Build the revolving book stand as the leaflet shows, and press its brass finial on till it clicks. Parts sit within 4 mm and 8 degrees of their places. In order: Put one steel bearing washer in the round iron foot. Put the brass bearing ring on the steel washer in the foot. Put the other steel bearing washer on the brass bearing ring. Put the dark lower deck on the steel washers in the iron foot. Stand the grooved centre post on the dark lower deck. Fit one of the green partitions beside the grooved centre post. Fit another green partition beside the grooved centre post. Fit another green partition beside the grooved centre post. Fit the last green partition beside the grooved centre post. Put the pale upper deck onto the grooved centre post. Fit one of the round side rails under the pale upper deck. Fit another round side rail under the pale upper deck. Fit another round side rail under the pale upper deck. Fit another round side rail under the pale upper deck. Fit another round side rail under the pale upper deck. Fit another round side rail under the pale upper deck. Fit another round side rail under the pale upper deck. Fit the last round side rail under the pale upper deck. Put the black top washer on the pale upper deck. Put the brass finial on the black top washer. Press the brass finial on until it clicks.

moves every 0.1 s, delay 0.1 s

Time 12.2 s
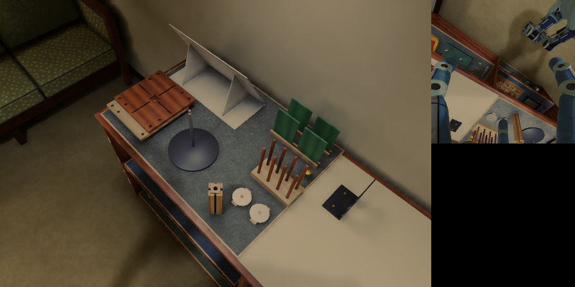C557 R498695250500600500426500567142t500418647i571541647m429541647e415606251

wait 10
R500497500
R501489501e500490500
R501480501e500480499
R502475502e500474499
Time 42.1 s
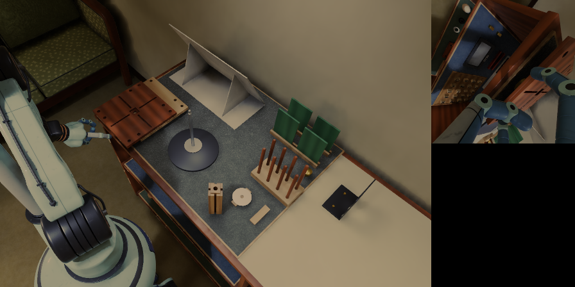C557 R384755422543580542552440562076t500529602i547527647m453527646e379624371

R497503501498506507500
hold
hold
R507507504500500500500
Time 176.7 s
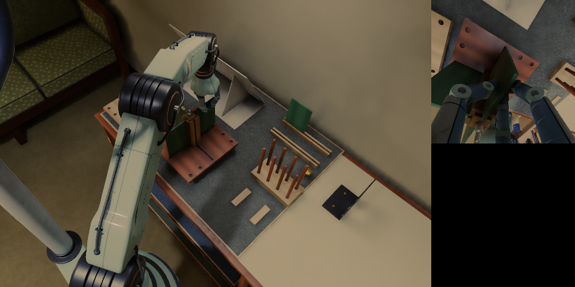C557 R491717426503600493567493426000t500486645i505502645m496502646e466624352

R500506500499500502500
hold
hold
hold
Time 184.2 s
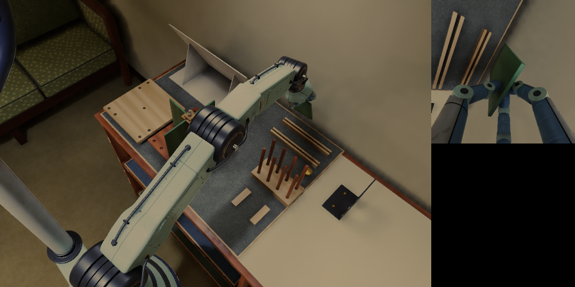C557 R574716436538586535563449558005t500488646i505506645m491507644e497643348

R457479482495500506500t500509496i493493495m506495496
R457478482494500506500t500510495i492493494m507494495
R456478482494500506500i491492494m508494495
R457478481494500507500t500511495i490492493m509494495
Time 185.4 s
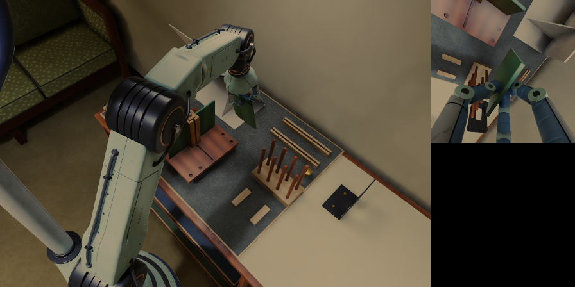C557 R518688410514598513572480567002t500489646i504505645m493506644e469603327

R456481483494500506500t500518489i482487486m516489488
R456482485495500505500t500519489i481486485m517488487
R464486489496500504500t500520488i481486484m518488486
R473490493497500503500i479485482m519488485
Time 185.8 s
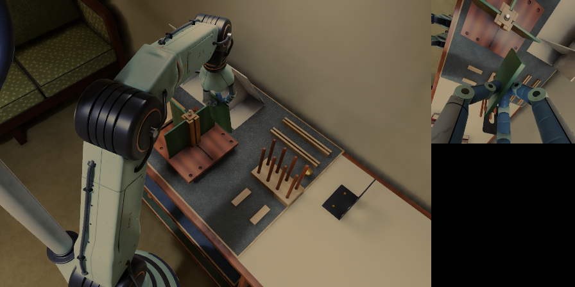C557 R497679401506600506573492568002t500489646i504505645m493505643e460596318

R486495497t500521487i478485481m520487484
Ri477484480
R500500500500500501500t500522486i477484479m521486483
R500500500500500501500t500523485i476483478m522486481
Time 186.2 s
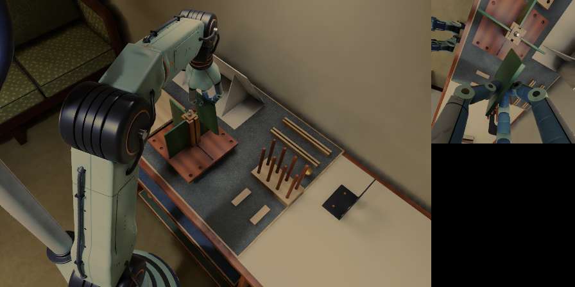C557 R492677400505600504573494568001t500489646i504505645m493505643e459595317

Ri475483477m523485481
R499500502499500501500t500524484i475482476m523485480
R496502507498500504500t500525484i474482475m524484479
R494505512497499508500t500525483i473482474m525484478
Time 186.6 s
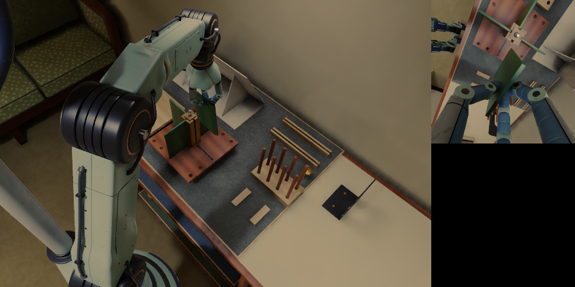C557 R491677400503600503573496568001t500489646i504505644m494505643e460596319

R496505509497499506500t500526483
hold
hold
hold
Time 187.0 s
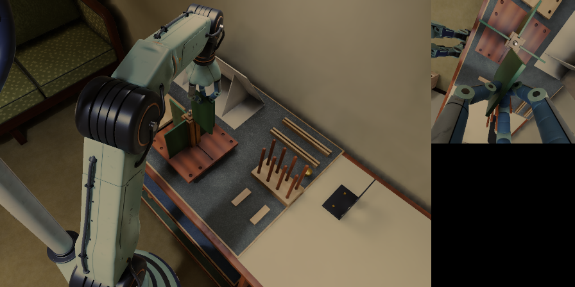C557 R489678403496600499573503569001t500490646i504505644m494506643e462598323

R499504499501500500500
R499508499502500499500
R499509499
R500508499
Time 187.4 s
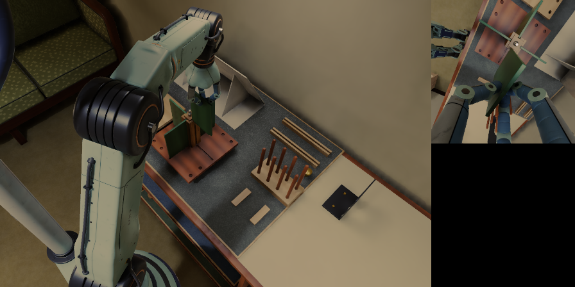C557 R489680403497600501573502569001t500490645i504505644m494506643e461598322

R500505500
R500502500
hold
hold
R500514500
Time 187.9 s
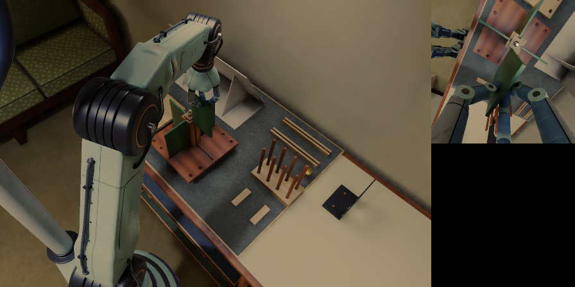C557 R489682403497600501573501569001t500490645i504506644m494506643e461598323

R500529501499500499500
R500537502
R499539501
R499539500499500499500
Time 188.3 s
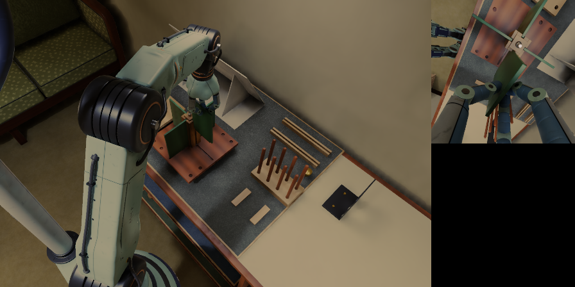C557 R489695403498600500573501569001t500490645i504506644m494506643e463601327

R500539501
R500537501
R500534501
R499524501i473481474
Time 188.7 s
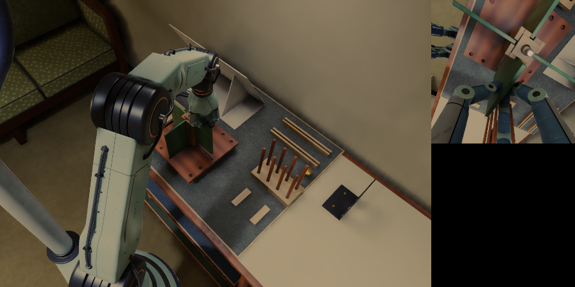C557 R489712403499600499573502569001t500490645i504506644m494506643e465605333

R499514500501500500500
R499508500502500501500
R500506500
R500503501501500501500
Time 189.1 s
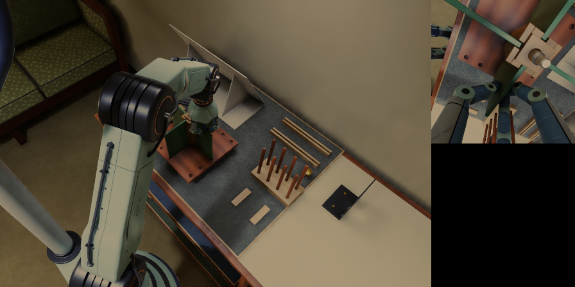C557 R489717403498600500573501569001t500490645i503506644m494506643e465606334

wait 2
Rt500520488i479485481m520487484
Rt500507497i492494495m507495496
Rt500499500i501500500m499500500
Rt500497500i503502500m498502500
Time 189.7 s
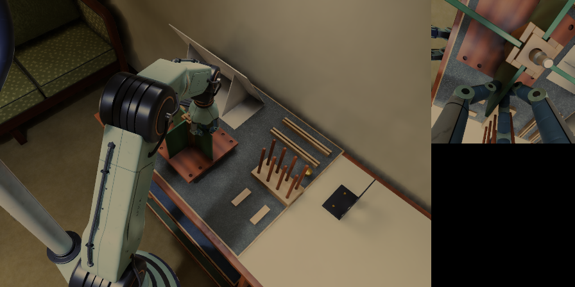C557 R489718403497600501573501569003t500488646i504506645m492506644e466606334

Rt500496500i504502500m496502500
Rt500487500i514507501m489505502
Rt500486500i517507501m489505502
Rt500491500i513505501m491504502
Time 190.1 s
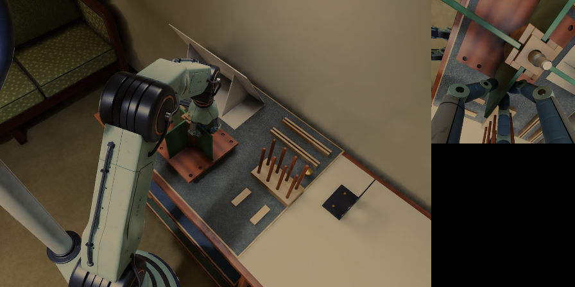C557 R489718403497600501573501569026t500476646i516512646m484510645e466607334

Rt500498500i506501501m495502501
Ri505500501
Rm498501500
Ri505500501
hold
Ri506500501
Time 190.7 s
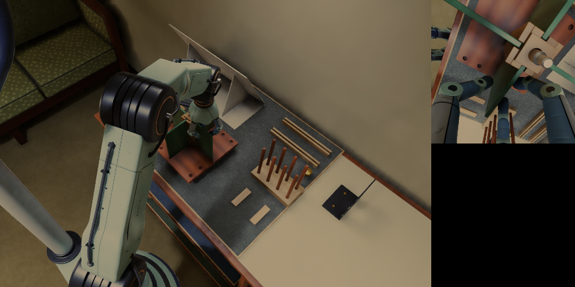C557 R489718403497600501573501568034t500474646i520513646m478513646e466607334

hold
hold
R499485501i506500501
R498469503499498499500i507500501
R494459512495491497500i505500501
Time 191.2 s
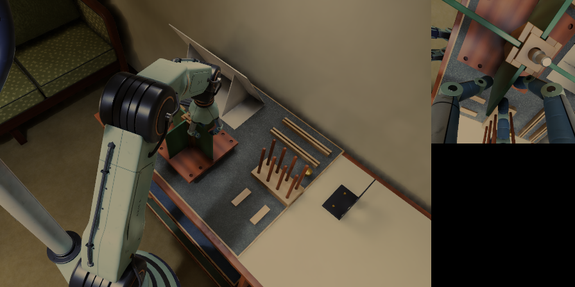C557 R489716403497600501573501568036t500474646i523513646m478513646e465606333

R490457520491483495500i498500500
R482465524488477494500
R473475523486474492500i496500499
R466490519485474491500
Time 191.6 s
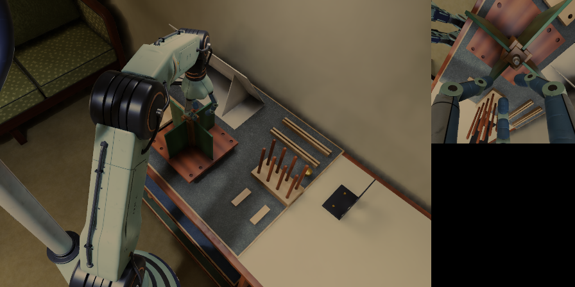C557 R483698411506599488552507585037t500474646i524513647m478513646e459609339

R461501514485474491500
R461509509486474492500i499500500
R463512507486474491500
R464514505486474490500
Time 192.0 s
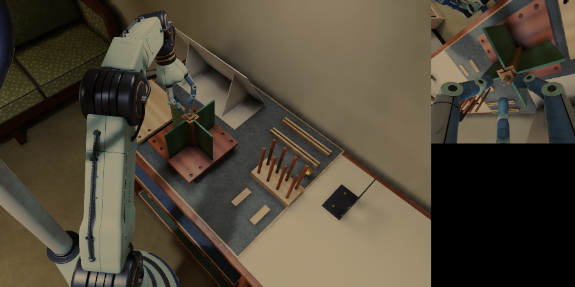C557 R468698416527593474517522596036t500474646i523513646m478513646e447617350

R465515505486475490500
R466515504486475490500
R467516503487475489500
R467516502487475489500
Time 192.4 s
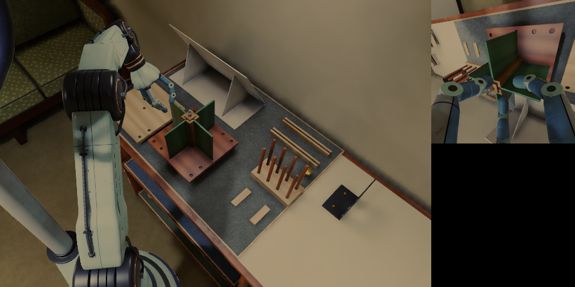C557 R455703418548582470489539591035t500474646i522513646m478513646e436623355

R468516501487476488500
R468517501487476487500
R467517501487476487500
R467517502488476486500
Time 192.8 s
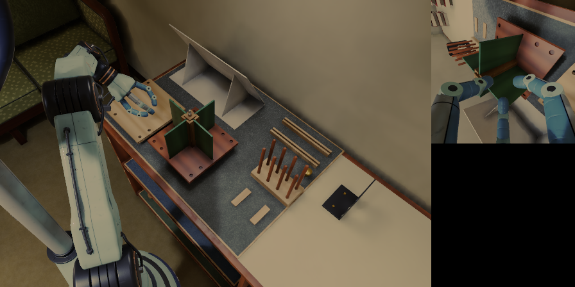C557 R442710418572566478467560573035t500474646i522513646m478513646e422631358

R468517502489476485500
R468519502489476484500
R468520502489476484500
R468522503490476483500
